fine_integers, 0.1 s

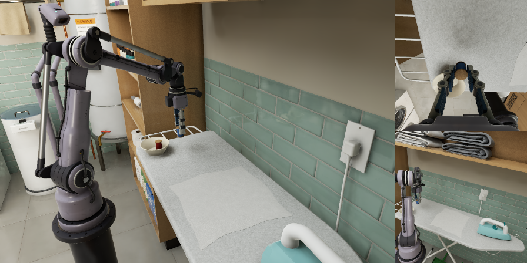R 391 261 983, 1 0 -100, 1 -100 0, 26. Camera 72 -685 1426, 35 84 -42, 92 -40 -4
39131,26124,98301,-31405,-113,-88,2581

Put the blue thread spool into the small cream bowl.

34514,27752,98123,-31387,-117,-22,23
